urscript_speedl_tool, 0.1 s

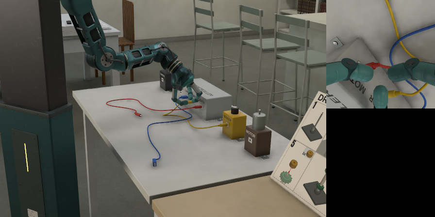R 110 615 1803, 32 94 14, -74 15 66, 21, tips 0 -19 136, 16 9 137, -16 10 136. Base. Camera 1538, 0 34 94, 100 0 0

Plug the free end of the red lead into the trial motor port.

speedl(in_tool([0.018, 0.008, -0.152, 0.00, 0.00, 0.00]), a=5)
rq_move(213)
set_thumb([0.000, 0.000, 0.000])
set_index([0.000, 0.000, 0.000])
set_middle([0.000, 0.000, 0.000])
set_base([0.000, 0.000, 0.00])
